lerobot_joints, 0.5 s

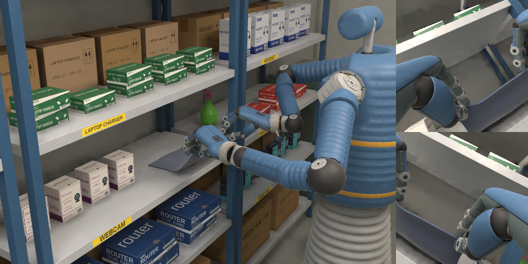R joints 79 1 66 119 -12 109 -71, 562 175 1129, 73 17 -66, 65 12 75, 0, tips 28 61 198, 38 88 201, 7 86 199, -22 81 194. L joints 130 114 23 132 -56 14 -62, 561 409 1131, 71 -25 -65, -63 18 -76, 0, tips 27 -63 197, 38 -89 201, 7 -85 199, -22 -81 194. Torso joints 434. Camera -465 1968 1893, 52 -78 -34, -84 -55 -1
{"right_j1.pos": 79.1, "right_j2.pos": 1.4, "right_j3.pos": 65.8, "right_j4.pos": 119.4, "right_j5.pos": -12.1, "right_j6.pos": 109.1, "right_j7.pos": -71.0, "right_grip.pos": 0, "right_thumb_x.pos": 27.9, "right_thumb_y.pos": 61.1, "right_thumb_z.pos": 197.7, "right_index_x.pos": 37.6, "right_index_y.pos": 87.6, "right_index_z.pos": 200.6, "right_middle_x.pos": 7.2, "right_middle_y.pos": 86.4, "right_middle_z.pos": 199.4, "right_ring_x.pos": -21.7, "right_ring_y.pos": 80.7, "right_ring_z.pos": 193.9, "left_j1.pos": 130.2, "left_j2.pos": 113.8, "left_j3.pos": 23.4, "left_j4.pos": 132.5, "left_j5.pos": -56.3, "left_j6.pos": 13.8, "left_j7.pos": -61.6, "left_grip.pos": 0, "left_thumb_x.pos": 26.6, "left_thumb_y.pos": -63.3, "left_thumb_z.pos": 197.1, "left_index_x.pos": 38.3, "left_index_y.pos": -89.1, "left_index_z.pos": 201.0, "left_middle_x.pos": 7.1, "left_middle_y.pos": -85.2, "left_middle_z.pos": 199.2, "left_ring_x.pos": -22.0, "left_ring_y.pos": -81.0, "left_ring_z.pos": 193.6, "t1.pos": 434.2}

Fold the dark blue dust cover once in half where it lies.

{"right_j1.pos": 83.7, "right_j2.pos": 0.1, "right_j3.pos": 76.9, "right_j4.pos": 124.1, "right_j5.pos": -1.7, "right_j6.pos": 111.9, "right_j7.pos": -77.1, "right_grip.pos": 0, "right_thumb_x.pos": 30.8, "right_thumb_y.pos": 95.5, "right_thumb_z.pos": 183.6, "right_index_x.pos": 36.3, "right_index_y.pos": 64.7, "right_index_z.pos": 190.8, "right_middle_x.pos": 7.8, "right_middle_y.pos": 76.5, "right_middle_z.pos": 194.5, "right_ring_x.pos": -21.7, "right_ring_y.pos": 80.6, "right_ring_z.pos": 193.9, "left_j1.pos": 103.3, "left_j2.pos": 110.7, "left_j3.pos": 59.5, "left_j4.pos": 139.1, "left_j5.pos": -19.1, "left_j6.pos": 12.8, "left_j7.pos": -83.3, "left_grip.pos": 0, "left_thumb_x.pos": 30.2, "left_thumb_y.pos": -96.1, "left_thumb_z.pos": 183.4, "left_index_x.pos": 36.0, "left_index_y.pos": -65.1, "left_index_z.pos": 191.5, "left_middle_x.pos": 7.9, "left_middle_y.pos": -76.4, "left_middle_z.pos": 195.2, "left_ring_x.pos": -22.0, "left_ring_y.pos": -81.0, "left_ring_z.pos": 193.6, "t1.pos": 434.6}
